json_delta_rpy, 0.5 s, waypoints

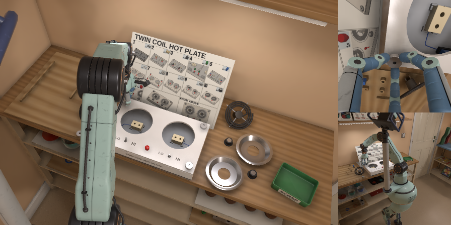R 500 178 79, 0 1 -100, -94 34 0, 21, tips 0 -19 145, 16 9 146, -16 10 145. Base. Camera -177 -218 1030, 57 17 -80, 35 -94 5

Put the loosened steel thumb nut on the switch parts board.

{"arm": {"position": {"x": 0.0, "y": -0.2, "z": 4.0}, "rotation": {"roll": -0.4, "pitch": 0.1, "yaw": 27.3}, "grip": 0.05, "thumb": {"thumb_x": 0.0, "thumb_y": 13.7, "thumb_z": -6.9}, "index": {"index_x": -17.9, "index_y": -10.5, "index_z": -10.1}, "middle": {"middle_x": 15.0, "middle_y": -11.0, "middle_z": -9.0}}, "base": {"forward": 0.0, "left": 0.1, "turn_left": 0.0}}
